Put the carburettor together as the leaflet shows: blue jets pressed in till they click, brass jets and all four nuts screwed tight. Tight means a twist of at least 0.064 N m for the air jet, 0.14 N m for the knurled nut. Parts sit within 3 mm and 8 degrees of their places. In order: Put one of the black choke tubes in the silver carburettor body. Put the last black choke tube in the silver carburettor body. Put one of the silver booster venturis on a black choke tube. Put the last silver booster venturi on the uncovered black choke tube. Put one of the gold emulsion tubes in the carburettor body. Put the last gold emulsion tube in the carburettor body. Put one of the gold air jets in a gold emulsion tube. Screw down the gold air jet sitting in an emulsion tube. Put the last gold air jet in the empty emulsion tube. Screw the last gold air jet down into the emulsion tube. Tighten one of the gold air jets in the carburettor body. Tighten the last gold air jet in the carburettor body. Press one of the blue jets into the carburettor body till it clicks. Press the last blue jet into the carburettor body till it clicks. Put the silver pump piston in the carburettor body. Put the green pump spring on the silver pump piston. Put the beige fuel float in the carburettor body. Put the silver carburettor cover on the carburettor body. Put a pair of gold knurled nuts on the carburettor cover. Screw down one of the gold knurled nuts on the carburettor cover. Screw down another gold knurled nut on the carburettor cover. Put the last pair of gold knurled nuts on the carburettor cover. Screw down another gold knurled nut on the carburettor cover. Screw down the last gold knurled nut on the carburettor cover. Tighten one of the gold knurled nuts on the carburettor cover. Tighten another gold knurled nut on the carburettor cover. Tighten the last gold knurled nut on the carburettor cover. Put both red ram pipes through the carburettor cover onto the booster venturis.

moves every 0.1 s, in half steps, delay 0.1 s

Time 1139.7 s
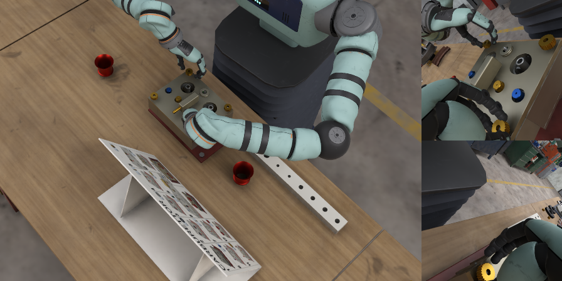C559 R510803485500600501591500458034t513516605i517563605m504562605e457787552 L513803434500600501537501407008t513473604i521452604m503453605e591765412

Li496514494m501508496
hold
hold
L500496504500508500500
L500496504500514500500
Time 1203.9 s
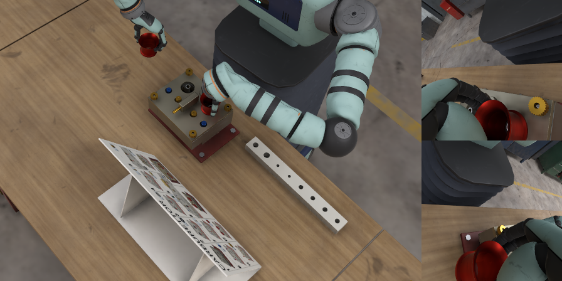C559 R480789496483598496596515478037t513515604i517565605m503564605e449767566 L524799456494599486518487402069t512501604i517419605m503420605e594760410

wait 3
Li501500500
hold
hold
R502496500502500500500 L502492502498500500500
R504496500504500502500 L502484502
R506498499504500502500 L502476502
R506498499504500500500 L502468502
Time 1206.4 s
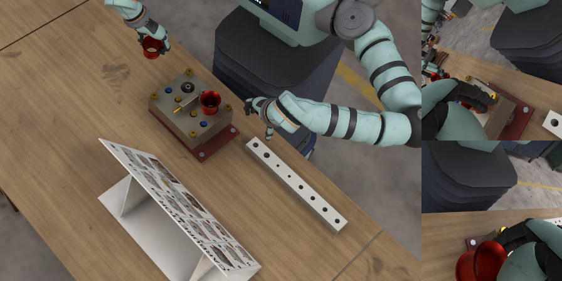C559 R483790494482598511596520481037t513515604i517565605m503564605e447762557 L556783429498600496547497412072t512503604i518418605m503419605e639744412

R504498500504500502500 L531496473504492500500
R502498500506500501500 L522496480502494500500
R502496498t500510499 L517498486502494498500
R502498498504500500500 L511498491
R502498500506500501500 L508498497
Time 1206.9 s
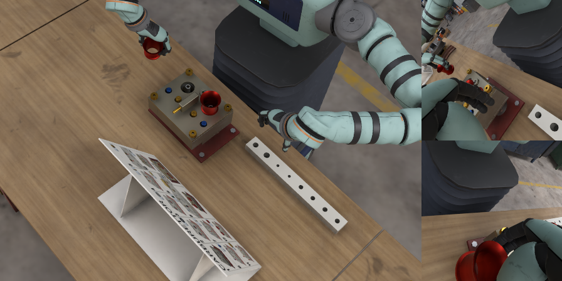C559 R483790493481597516596521482037t513515604i517565605m503564605e447761554 L563783422500600499554500416072t512503604i518418605m503419605e645742414

R504498502
R504496500504500500500 L502496502
R508496495
R515496488
R528496479 L500498502
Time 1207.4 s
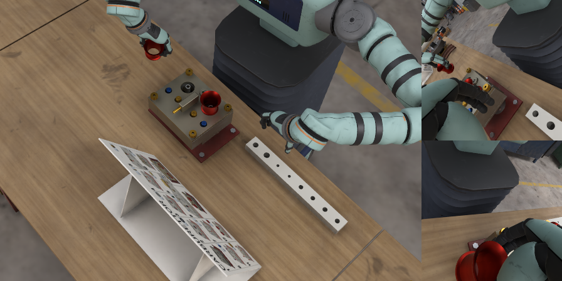C559 R485790492481596519596522483037t512515604i517565605m503564605e447760551 L564783422500600499554499416072t512503604i518418605m503419605e645742415

R539496470
R546498463500500500500
R550498461e518512438
R552498460e520514438
R552500460e522512439
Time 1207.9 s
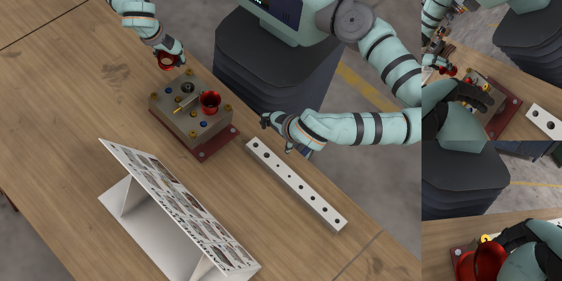C559 R496790482481596520596523483037t512515604i517565605m503564605e451762535 L564783422500600499554499416072t512503604i518418605m503419605e645742415

R546500463e523510447
R539502468
R532502475
R524502483
R515504490
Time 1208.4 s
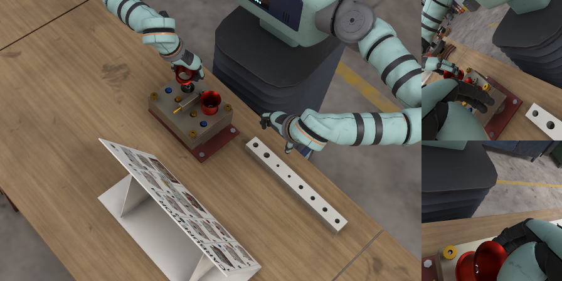C559 R507791472481596520596523483037t512515604i517565605m503564605e456763524 L564783422500600499554499416072t512503604i518418605m503419605e645742415

R510508495
R504512500
R500512502
R498508502
R500506504
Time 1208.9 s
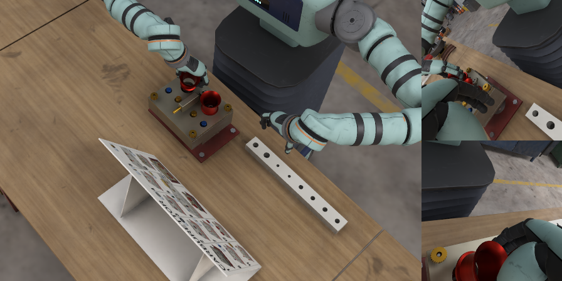C559 R509794471481596520596522483037t512515604i517565605m503564605e457766523 L564783422500600499554499416072t512503604i518418605m503419605e645742415

R500502504
hold
hold
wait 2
R498498504 L499496506
hold
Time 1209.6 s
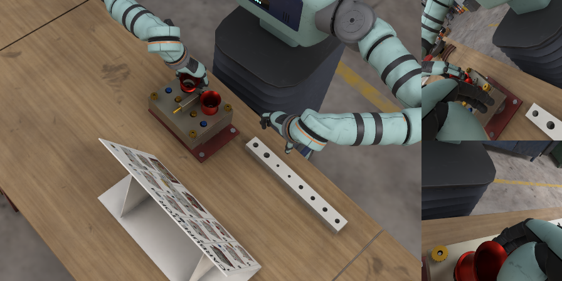C559 R509795471481596520596522483037t512515604i517565605m503564605e457766524 L564783422500600499554499416072t512503604i518418605m503419605e645742415

hold
hold
R500496502498500500500t502510499
R500496504496500500500
R498496504494500499500
R498496504490500497500
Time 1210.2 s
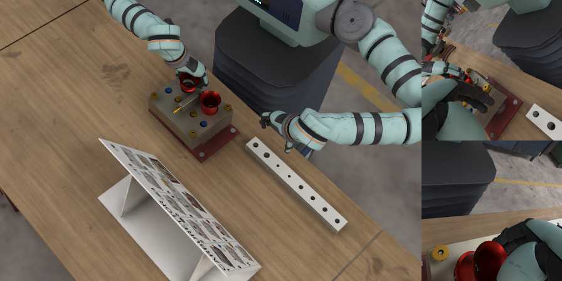C559 R508795471481597517596522482037t513515604i517565605m503564605e457767525 L564783422500600499554500416072t512503604i518418605m503419605e645742415

R499496506490500497500
R499496508490500497500
R499496506490500497500
R499496506490500499500
R501496506490500499500
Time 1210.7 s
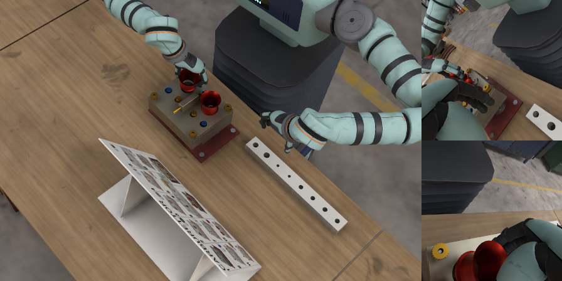C559 R508794472484598507596518480037t513515604i517565605m503564605e456770529 L564783422500600499554500416072t512503604i518418605m503419605e645742415

R501498506490500497500
R499496506490500497500e503522514
R499496506490500497500
R499496506490500497500
R499498506492500499500
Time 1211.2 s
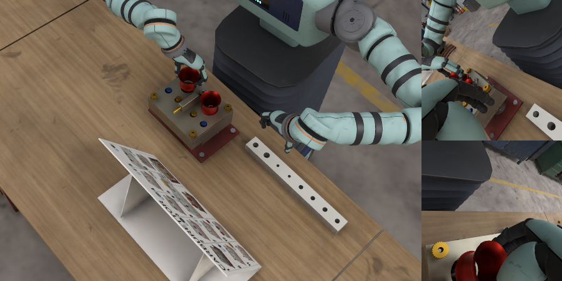C559 R508794472486599497597513479037t513515604i517565605m503564605e456775533 L564783422500600499554499416072t512503604i518418605m503419605e645742415

R499498506494500499500
R500498504494500499500
hold
R500500504t500510498
R500502504
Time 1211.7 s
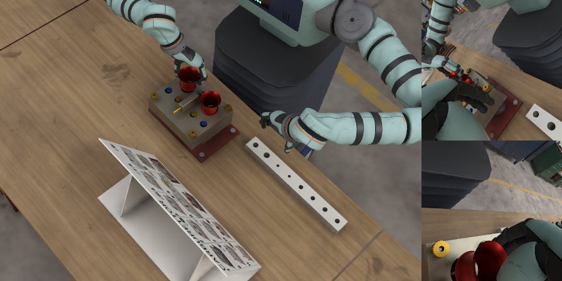C559 R508795473487599493597512478037t513515604i517565605m503564605e456777535 L564783422500600499554499416072t512503604i518418605m503419605e645742415

R500502502
hold
R500498502498500500500
hold
hold
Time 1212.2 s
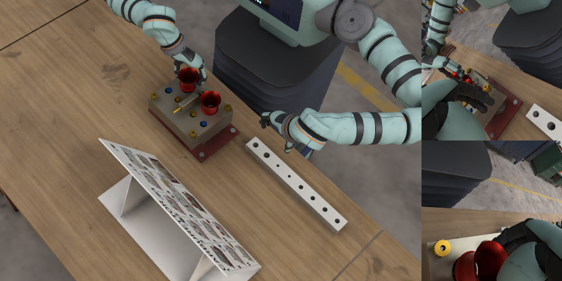C559 R508795472487599493597511478037t513515604i517565605m503564605e457778535 L564783422500600499554499416072t512503604i518418605m503419605e645742415

hold
R500498502
R500502502
R498502502
R498502502
R500502504
R500502504
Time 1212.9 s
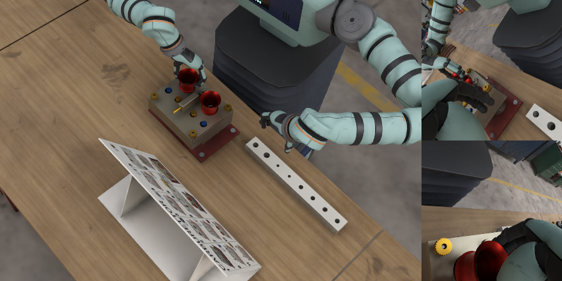C559 R508796472487599493597512478037t513515604i517565605m503564605e457779536 L564783422500600499554499416072t512503604i518418605m503419605e645742415

R500502502
R500502502
R500502502t500508499i500493499m501497500
R500504502
R500504502
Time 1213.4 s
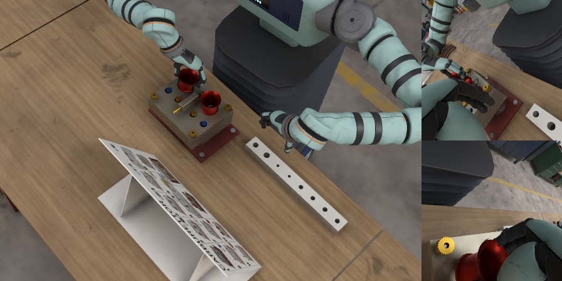C559 R508798472487599493597511478031t512519604i518562605m503562605e457780536 L564783422500600499554499416072t512503604i518418605m503419605e645742415

R500504502t500508499i500493499m500497500
R498504502
R498504502t501509498
R500496502
hold
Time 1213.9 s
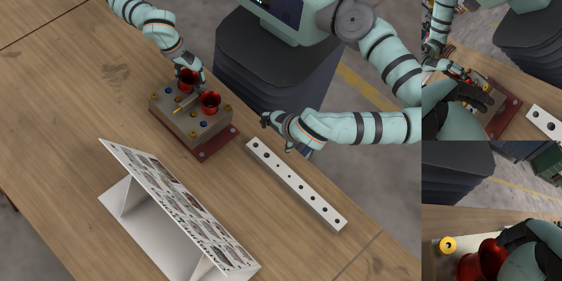C559 R508799472487599493597511478028t512520604i518561605m504560605e457780536 L564783422500600499554499416072t512503604i518418605m503419605e645742415

hold
hold
hold
R500498502
R498498502
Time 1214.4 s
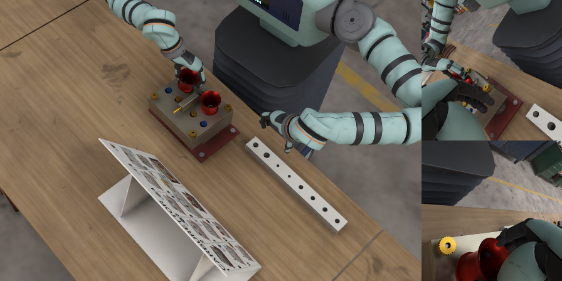C559 R508799472487599493597512478028t512520604i518561605m504560605e457780536 L564783422500600499554499416072t512503604i518418605m503419605e645742415

hold
hold
Ri499492499m500497499
hold
R500496502t501508499i500493499m500498499
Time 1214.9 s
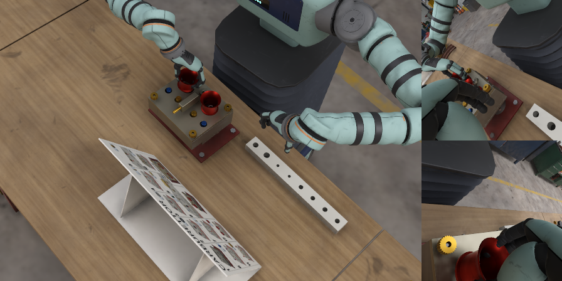C559 R508799472487599493597511478027t512520604i518561605m503559605e457780536 L564783422500600499554499416072t512503604i518418605m503419605e645742415

R500492502t501507499i500494499m500499500
R502490502t501507499i500495499
R502488502t501506499
R502490504500500498500
R500494504500500496500
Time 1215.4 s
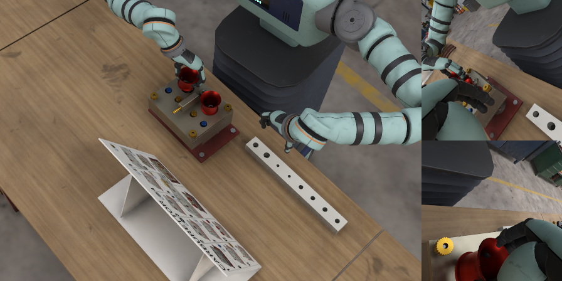C559 R508797472487599493597511478028t512520604i518561605m503559605e457779536 L564783422500600499554499416072t512503604i518418605m503419605e645742415

R500496502499500494500
R498498502499500492500i500496499
R498496504499500492500
R500494504499500494500m500500499
R502496502497500492500
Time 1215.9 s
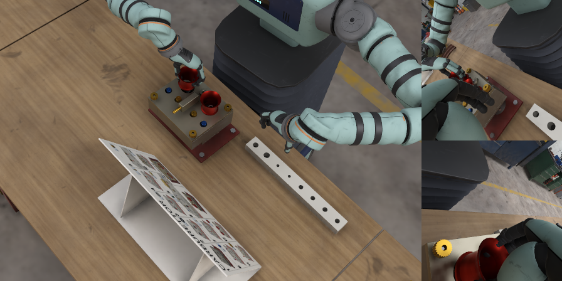C559 R508796473493599492597505478028t512520604i518561605m503559605e457781537 L564783422500600499554499416072t512503604i518418605m503419605e645742415

R502498502497500492500
R500498502499500492500
R500496502499500492500
R500496502499500494500
R500498502499500494500
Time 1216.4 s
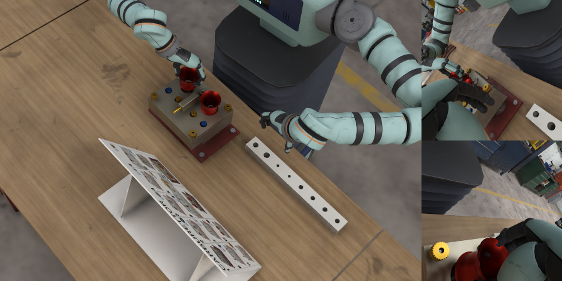C559 R508796472501600491598497478028t512520604i518561605m503560604e458783539 L564783422500600499554499416072t512503604i518418605m503419605e645742415

hold
R500498502500500498500
R500498502
R500500502
R500502502
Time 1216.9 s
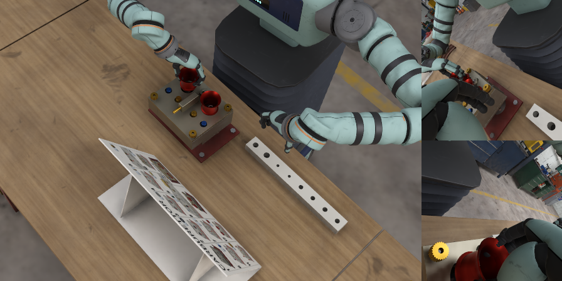C559 R508797472503600491597495478028t512520604i518561605m503560604e458784540 L564783422500600499554499416072t512503604i518418605m503419605e645742415

hold
hold
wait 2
R498500502
hold
R498500502i499495500m500500501
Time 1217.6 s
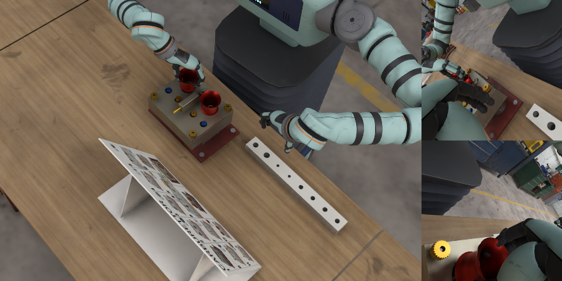C559 R508798472503600491597495478028t512520604i518561605m503560604e458784540 L564783422500600499554499416072t512503604i518418605m503419605e645742415

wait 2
R500498504
hold
R500498502
hold
R500500502
R500502504
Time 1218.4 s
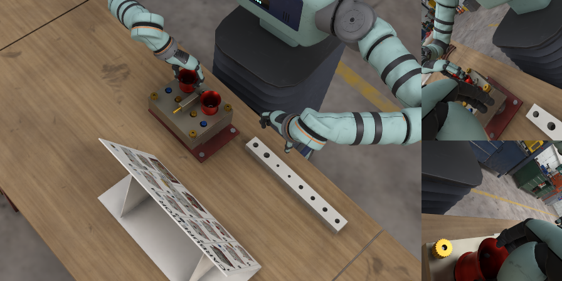C559 R508798472503600491597495478028t512520604i518561606m503560605e458785540 L564783422500600499554499416072t512503604i518418605m503419605e645742415

R500502504
R500502502
R500502502
R500502502
R500502502
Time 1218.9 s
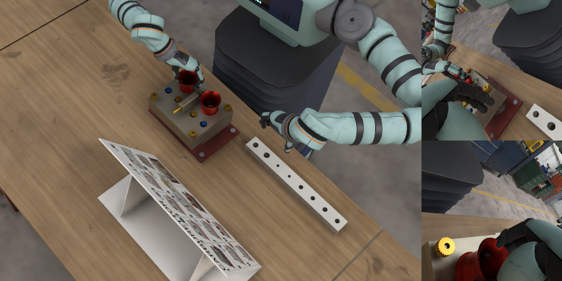C559 R508800472503600491597495478028t512520604i518561606m503560605e459786541 L564783422500600499554499416072t512503604i518418605m503419605e645742415

R500502502
hold
R500500502
hold
hold
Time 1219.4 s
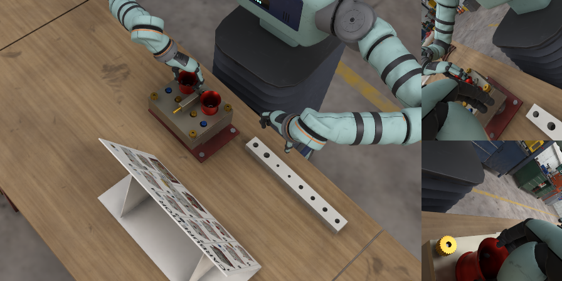C559 R508800472503600491597495478028t512520604i518561606m503560605e459786541 L564783422500600499554499416072t512503604i518418605m503419605e645742415

R500498502
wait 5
Rt500503500i500497500
Rt500501500i500499500
Rt500499500i500501500m500501500
Rt500498500i500502500m500502500
Rt500498500i500502500m500503500
Rt500497500i500503500m500504500
Rt500492500i500507500m500508500
Rt500486500i500512499m500512500
Rt501482500i500515499m500516500
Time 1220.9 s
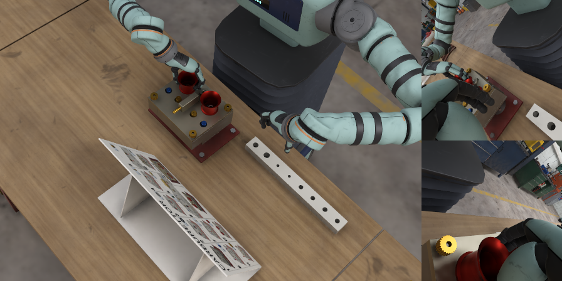C559 R508800472503600491597495478045t512511604i518570606m503569605e459786541 L564783422500600499554499416072t512503604i518418605m503419605e645742415

Ri500512499m500513500
Ri500507500
Rt500496500
hold
hold
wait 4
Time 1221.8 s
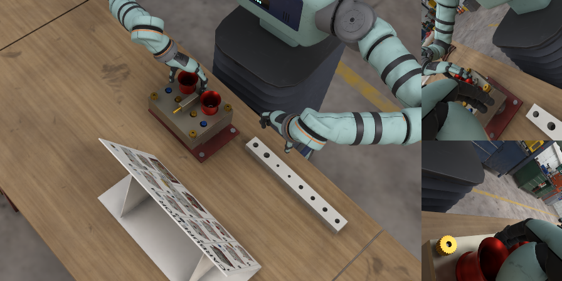C559 R508800472503600491597495478072t513497604i518582605m503582605e459786541 L564783422500600499554499416072t512503604i518418605m503419605e645742415

R500490502
R498482502
R498474502
R500468504
R502468504
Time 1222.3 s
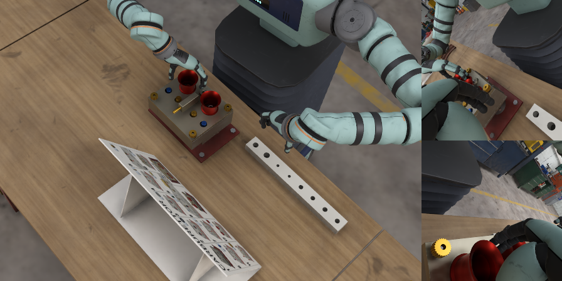C559 R508796472503600491597495478072t513497604i518582605m503582605e457783540 L564783422500600499554499416072t512503604i518418605m503419605e645742415

R502468502
R500466502
R498466504
R496470504
R492472505500504498500
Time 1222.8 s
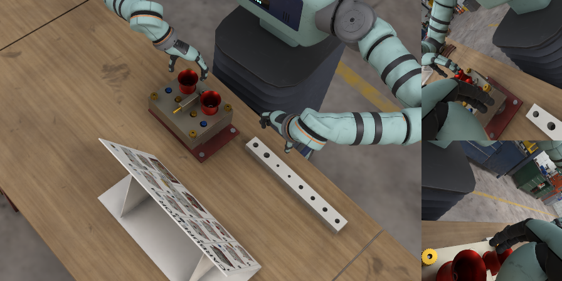C559 R507787472503600491597495478072t513497604i518582605m503582605e455776538 L564783422500600499554499416072t512503604i518418605m503419605e645742415

R481476510500510498500
R470480517502516500500
R458482522504524500500e486490540
R448482525504528500500
R443482528504530500500
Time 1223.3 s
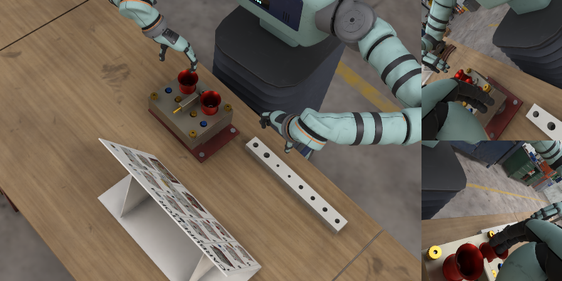C559 R498782477502600492592495461072t513497604i518582605m503582605e451772547 L564783422500600499554500416072t512503604i518418605m503419605e645742415

R439482528504530500500
R438482526504530500500
R440482526506532501500
R440480526506532501500
R444478526504530500500e497480545
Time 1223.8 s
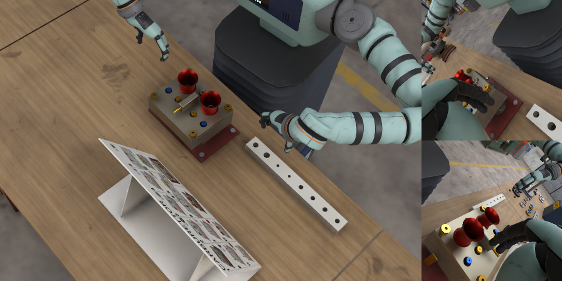C559 R481778484501600496576497435072t513497604i518582605m503582605e448765563 L564783422500600499554500416072t512503604i518418605m503419605e645742415

R450478523504526500500e500484538
R456482521504522502500
R466484518502518502500
R473488515502514500500
R481490510502512500500
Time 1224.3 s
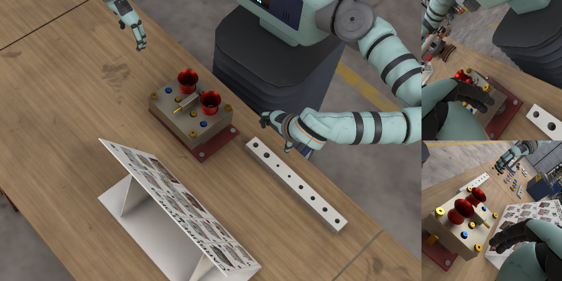C559 R469774489501600499562499421072t513497604i518582605m503582605e448760572 L564783422500600499554499416072t512503604i518418605m503419605e645742415

R487494507502508500500
R493496507500504500500
R494496505500504502500
hold
R500498502500500500500
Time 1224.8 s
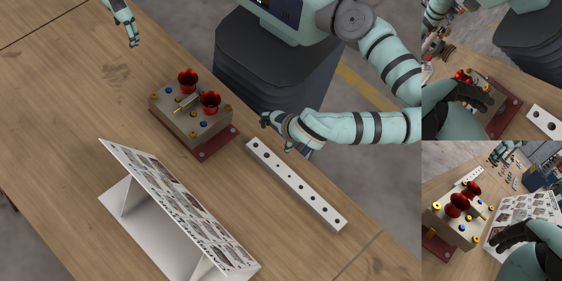C559 R467773490500600500557500418072t513497604i518582605m503582605e449759574 L564783422500600499554499416072t512503604i518418605m503419605e645742415

hold
hold
R502496502
hold
hold
R504496502
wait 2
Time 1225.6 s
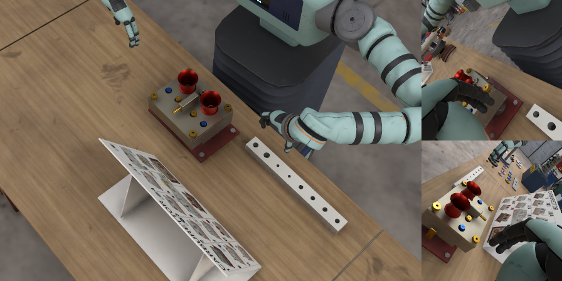C559 R467773490500600500558499418072t513497604i518582605m503582605e449759574 L564783422500600499554499416072t512503604i518418605m503419605e645742415

hold
hold
hold
hold
hold
